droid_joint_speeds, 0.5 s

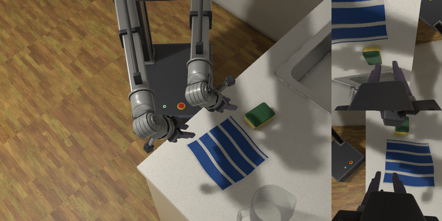R joints -12 204 204 33 -104 -110, 761 107 1030, -34 47 -81, 81 58 0, 27. L joints -2 129 159 -29 -111 -58, 658 253 1030, -34 47 -81, -81 -58 0, 27. Torso joints 735. Camera 1328 132 2144, -50 -8 -86, -3 100 -8

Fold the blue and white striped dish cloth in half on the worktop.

[0.00, 0.000, 0.000, 0.00, 0.00, 0.00, 0.66, 0.00, 0.000, 0.000, 0.00, 0.00, 0.00, 0.67, -0.099]
